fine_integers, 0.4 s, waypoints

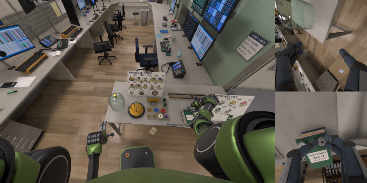R 449 -596 81, -2 -5 -100, -27 -96 5, 14, tips 0 -16 144, 12 16 145, -12 16 145. L 326 241 146, 70 7 -71, -71 -6 -70, 98, tips 0 58 145, 12 -57 146, -12 -57 147. Base. Camera 105 -8 959, 58 -5 -81, -9 -100 0
44940,-59630,8077,30612,-4252,-263,1434,0,-1562,14371,1152,1565,14488,-1151,1600,14518,32627,24123,14623,-18316,16747,-6786,9784,0,5813,14541,1152,-5704,14649,-1151,-5658,14672,0,0,0

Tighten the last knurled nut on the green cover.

44997,-59685,8076,27969,-13479,-262,0,0,592,13317,1151,66,13845,-1152,31,13857,32615,24183,14636,-18388,16683,-6840,9860,0,5862,14534,1151,-5764,14639,-1151,-5657,14663,-26,28,-1
